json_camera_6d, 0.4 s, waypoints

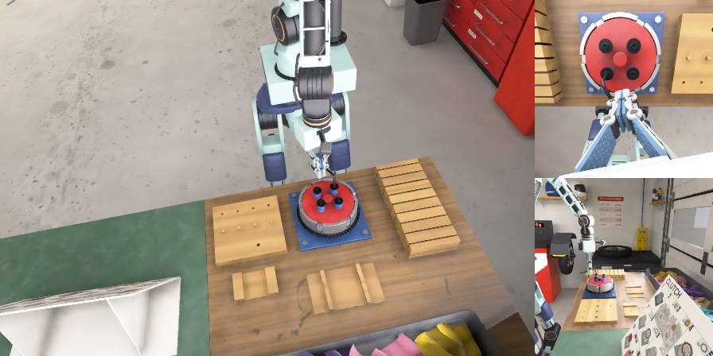R 137 -20 984, 14 63 77, -91 38 -15, 0. Base. Camera 903, -13 -62 -77
{"arm": {"position": [0.137, -0.020, 0.984], "rotation": [0.387, 0.679, -0.623, -0.911, 0.384, -0.148], "gripper": 0.000}, "base": [0.000, 0.000, 0.000]}

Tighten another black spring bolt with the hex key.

{"arm": {"position": [0.214, -0.014, 0.965], "rotation": [0.514, 0.626, -0.586, -0.848, 0.474, -0.237], "gripper": 0.000}, "base": [0.000, 0.000, 0.000]}
